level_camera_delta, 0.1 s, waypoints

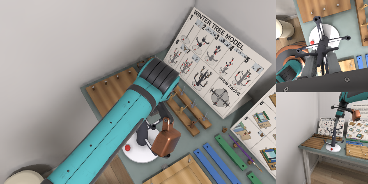R 21 668 406, -12 97 21, 88 0 48, 21. Base. Camera 925, 0 81 58, 100 0 0

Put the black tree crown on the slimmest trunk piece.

R500508500500500500479 B500500500
